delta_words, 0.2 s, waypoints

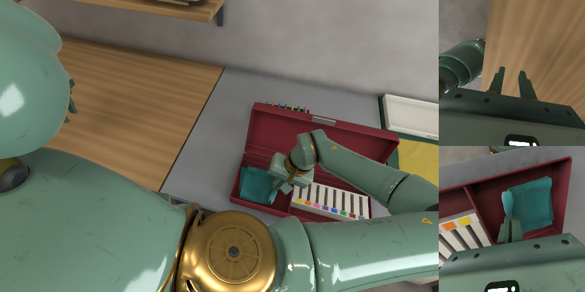R 174 653 371, -23 97 8, -92 -24 30, 3. L -449 529 541, 0 100 -1, 25 1 97, 30. Base. Camera 686, 1 78 62, 100 -1 0

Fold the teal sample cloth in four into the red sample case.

R tipaway 0 open 14 L down 1 tipaway 0 B500500500
